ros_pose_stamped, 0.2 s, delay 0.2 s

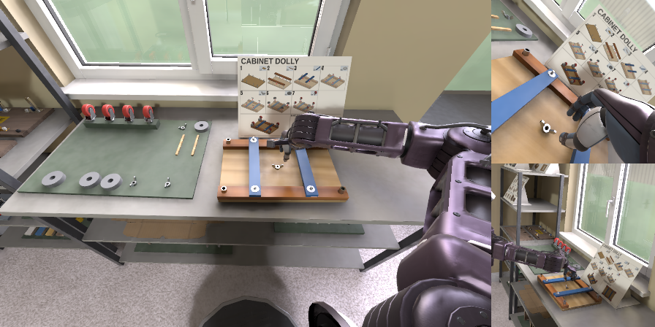R 521 -259 93, 0 -1 -100, 97 -26 0, 28, tips 13 19 104, 20 59 105, 5 60 105, -8 34 55, -18 33 50. Base. Head -15 49. Camera 126 -23 554, 63 -17 -75, -26 -97 0
pose: {position: {x: 0.5213, y: -0.2587, z: 0.0928}, orientation: {x: 0.793, y: 0.609, z: -0.002, w: 0.003}}
gripper: {position: 0.0280}
thumb: {thumb_x: 0.0128, thumb_y: 0.0188, thumb_z: 0.1045}
index: {index_x: 0.0203, index_y: 0.0591, index_z: 0.1048}
middle: {middle_x: 0.0050, middle_y: 0.0597, middle_z: 0.1048}
ring: {ring_x: -0.0083, ring_y: 0.0340, ring_z: 0.0555}
little: {little_x: -0.0178, little_y: 0.0326, little_z: 0.0497}
base: {forward: 0.0000, left: 0.0000, turn_left: 0.000}
head: {pan: -0.261, tilt: 0.854}

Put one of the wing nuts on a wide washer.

pose: {position: {x: 0.5261, y: -0.2438, z: 0.0415}, orientation: {x: 0.793, y: 0.609, z: -0.002, w: 0.003}}
gripper: {position: 0.0284}
thumb: {thumb_x: 0.0130, thumb_y: 0.0188, thumb_z: 0.1045}
little: {little_x: -0.0176, little_y: 0.0326, little_z: 0.0498}
base: {forward: 0.0000, left: 0.0001, turn_left: 0.000}
head: {pan: -0.259, tilt: 0.854}
